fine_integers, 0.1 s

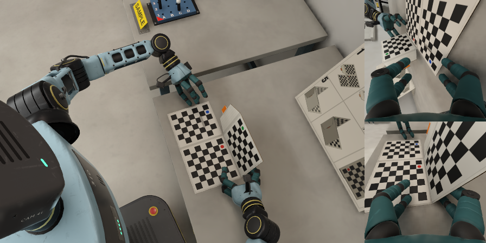R 463 -7 30, 23 80 -55, 97 -26 2, 58, tips 19 -37 131, 19 37 131, -19 36 131, -19 -37 131. L 470 280 49, 21 -84 -50, -12 49 -86, 59, tips 18 39 131, 19 -37 131, -19 -37 131, -19 37 131. Base. Camera 236 -164 938, 15 40 -91, 89 -44 -4
46323,-690,3006,-18624,-14487,-10271,5764,1857,-3674,13127,1857,3710,13117,-1857,3647,13113,-1857,-3722,13116,46959,28032,4903,-3178,26024,-14954,5900,1845,3866,13101,1857,-3654,13136,-1857,-3678,13105,-1857,3709,13103,0,0,0

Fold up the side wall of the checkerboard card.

46379,-565,2146,-18674,-14635,-10511,5621,1857,-3692,13128,1857,3522,13143,-1857,3733,13069,-1857,-3657,13221,47071,28281,3820,-3225,25989,-15025,5791,1869,3762,13115,1857,-3691,13138,-1857,-3690,13139,-1857,3768,13101,-10,-12,1
